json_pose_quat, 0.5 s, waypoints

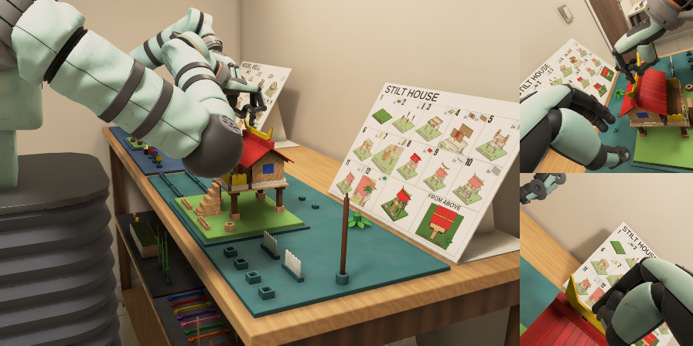R 482 32 202, 30 7 -95, 95 -1 30, 0, tips 18 37 68, 15 38 103, 5 37 63. L 469 178 240, -18 -26 -95, -61 78 -10, 30, tips 12 -18 105, 18 -61 105, 4 -60 106. Base. Camera 77 -902 388, 40 87 -28, 91 -41 0
{"right": {"position": [0.482, 0.032, 0.202], "rotation": [0.082, 0.697, 0.700, 0.134], "gripper": 0.000, "thumb": [0.018, 0.037, 0.068], "index": [0.015, 0.038, 0.103], "middle": [0.005, 0.037, 0.063]}, "left": {"position": [0.469, 0.178, 0.240], "rotation": [0.128, 0.314, -0.936, 0.098], "gripper": 0.030, "thumb": [0.012, -0.018, 0.105], "index": [0.018, -0.061, 0.105], "middle": [0.004, -0.060, 0.106]}, "base": [0.000, 0.000, 0.000]}

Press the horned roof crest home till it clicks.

{"right": {"position": [0.480, 0.007, 0.204], "rotation": [0.082, 0.697, 0.700, 0.131], "index": [0.015, 0.040, 0.104], "middle": [0.005, 0.037, 0.064]}, "left": {"position": [0.468, 0.178, 0.241], "rotation": [0.126, 0.316, -0.935, 0.098], "thumb": [0.013, -0.020, 0.105], "index": [0.018, -0.059, 0.105]}}
